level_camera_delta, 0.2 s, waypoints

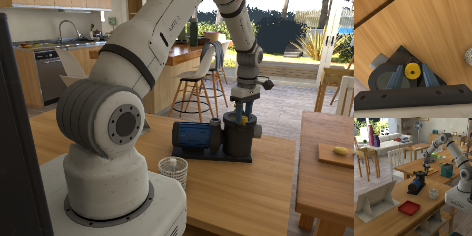R 241 337 864, 0 100 0, -77 0 -64, 42. Base. Camera 528, 0 36 93, 100 -1 0

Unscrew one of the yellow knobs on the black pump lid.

R500500500500557500500 B500500500
